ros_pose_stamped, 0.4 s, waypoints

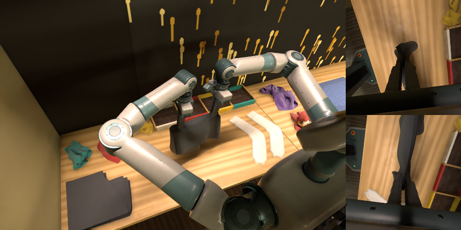R 541 -31 316, 0 7 -100, 100 -4 0, 8. L 551 153 316, 0 7 -100, 98 -19 -1, 8. Base. Camera -21 482 1097, 61 -31 -73, -46 -89 -1
right_pose: {position: {x: 0.5407, y: -0.0305, z: 0.3161}, orientation: {x: -0.722, y: -0.691, z: -0.024, w: 0.026}}
right_gripper: {position: 0.0080}
left_pose: {position: {x: 0.5509, y: 0.1528, z: 0.3161}, orientation: {x: -0.772, y: -0.634, z: -0.025, w: 0.028}}
left_gripper: {position: 0.0081}
base: {forward: 0.0000, left: 0.0000, turn_left: 0.000}

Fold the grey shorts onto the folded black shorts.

right_pose: {position: {x: 0.5408, y: -0.0284, z: 0.3163}, orientation: {x: -0.722, y: -0.691, z: -0.023, w: 0.025}}
right_gripper: {position: 0.0054}
left_pose: {position: {x: 0.5510, y: 0.1550, z: 0.3161}, orientation: {x: -0.772, y: -0.634, z: -0.024, w: 0.027}}
left_gripper: {position: 0.0050}
base: {forward: 0.0066, left: 0.0295, turn_left: 0.207}
